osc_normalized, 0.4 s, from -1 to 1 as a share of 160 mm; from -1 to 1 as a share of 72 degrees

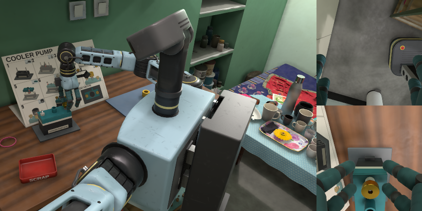R 557 -215 118, 0 0 -100, -89 45 0, 36, tips 18 -26 131, 19 26 131, -19 26 131, -19 -26 131. L 337 472 221, 0 0 -100, 0 -100 0, 112, tips 19 66 131, 19 -66 131, -19 -66 131, -19 66 131. Base. Camera -160 576 811, 32 -78 -55, -89 -44 11

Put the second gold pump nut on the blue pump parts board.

[-0.047, 0.070, -0.006, 0.004, -0.005, -0.554, 0.35, 0.000, 0.000, 0.000, 0.000, 0.000, 0.000, 0.000, 0.000, 0.000, 0.000, 0.000, 0.000, 0.000, 0.000, 0.000, 0.000, 0.000, 0.000, -1.00, 0.000, 0.000, 0.000, 0.000, 0.000, 0.000, 0.000, 0.000, 0.000, 0.000, 0.000, 0.000, 0.000, 0.000, 0.000]
